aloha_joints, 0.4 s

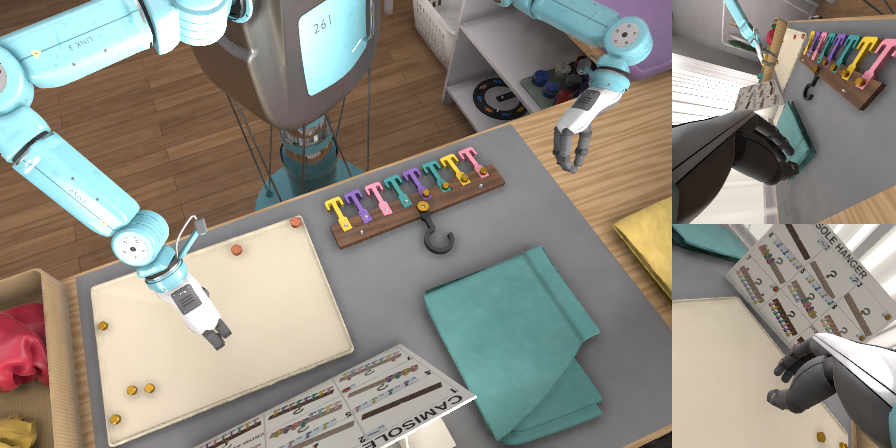R joints 72 110 -110 113 32 -18 65, 296 -554 75, 0 0 -100, 96 -29 0, 22, tips 15 28 125, 24 65 126, 7 65 125. L joints 65 15 -38 50 86 -73 -107, 634 96 147, 44 -26 -86, 34 93 -11, 10, tips 15 -34 124, 21 -59 125, 4 -59 125. Torso joints 320. Base. Camera 651 -587 880, -34 35 -87, 77 63 -5
[1.128, 0.264, -0.661, 0.867, 1.496, -1.281, -1.860, 0.10, 0.015, -0.034, 0.124, 0.021, -0.059, 0.125, 0.004, -0.059, 0.125, 1.256, 1.916, -1.914, 1.978, 0.559, -0.320, 1.126, 0.23, 0.015, 0.028, 0.125, 0.024, 0.065, 0.126, 0.007, 0.065, 0.125, 0.320, 0.000, 0.000, 0.000]

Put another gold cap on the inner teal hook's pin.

[1.128, 0.264, -0.661, 0.868, 1.496, -1.282, -1.859, 0.11, 0.015, -0.034, 0.124, 0.021, -0.059, 0.125, 0.004, -0.059, 0.125, 1.091, 1.893, -1.840, 1.756, 0.696, -0.122, 1.062, 0.23, 0.015, 0.028, 0.125, 0.024, 0.065, 0.126, 0.006, 0.065, 0.125, 0.320, 0.000, 0.000, 0.000]
